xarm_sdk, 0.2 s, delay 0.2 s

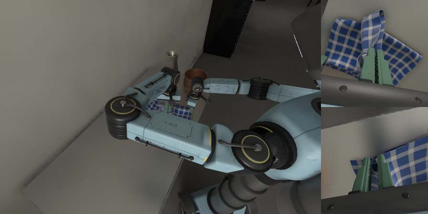R 461 110 47, 0 -1 -100, -72 69 -1, 11. L 404 296 177, 0 0 -100, 42 91 0, 2. Camera -74 482 743, 65 -20 -73, -30 -96 -1
right.set_servo_cartesian([460.7, 110.2, 47.4, -179.6, -0.3, -133.6])
right.set_gripper_position(88)
left.set_servo_cartesian([403.7, 296.0, 177.5, 179.9, -0.2, 155.4])
left.set_gripper_position(18)

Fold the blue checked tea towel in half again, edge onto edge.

right.set_servo_cartesian([464.2, 108.6, 79.7, -179.7, 0.2, -129.8])
right.set_gripper_position(48)
left.set_servo_cartesian([393.5, 303.7, 194.4, 179.9, -0.1, 151.1])
left.set_gripper_position(13)
